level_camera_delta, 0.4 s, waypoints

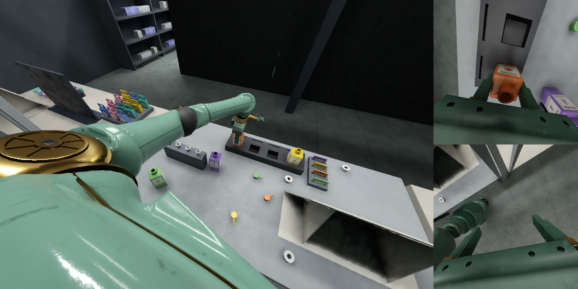R 549 196 -329, 0 100 0, 77 0 -63, 110. L 114 547 528, -1 100 0, -41 0 -91, 50. Base. Head 39 49. Camera 635, 0 75 66, 100 0 0

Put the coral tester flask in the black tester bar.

R500500500 L500500500500500500522 B500500500 E500500
